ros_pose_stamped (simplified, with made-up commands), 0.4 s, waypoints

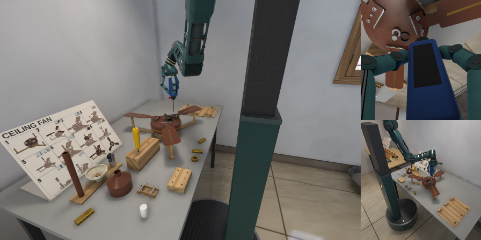R 340 -307 998, -14 7 -99, -96 -24 12, 39, tips 0 -25 151, 30 17 154, -20 12 156. Base. Camera -65 596 1249, 34 -85 -41, -93 -36 -3
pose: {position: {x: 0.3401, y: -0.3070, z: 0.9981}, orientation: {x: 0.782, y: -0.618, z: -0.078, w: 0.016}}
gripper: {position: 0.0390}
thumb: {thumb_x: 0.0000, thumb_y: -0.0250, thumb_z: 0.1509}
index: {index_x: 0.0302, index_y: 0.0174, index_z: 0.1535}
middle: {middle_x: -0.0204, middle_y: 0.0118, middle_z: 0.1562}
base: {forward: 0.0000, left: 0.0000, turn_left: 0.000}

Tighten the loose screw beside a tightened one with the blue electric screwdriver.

pose: {position: {x: 0.3236, y: -0.2949, z: 0.9923}, orientation: {x: 0.771, y: -0.632, z: -0.071, w: 0.021}}
gripper: {position: 0.0242}
thumb: {thumb_x: 0.0000, thumb_y: -0.0029, thumb_z: 0.1397}
index: {index_x: -0.0060, index_y: -0.0028, index_z: 0.1333}
middle: {middle_x: -0.0094, middle_y: 0.0054, middle_z: 0.1517}
base: {forward: -0.0001, left: 0.0000, turn_left: 0.000}
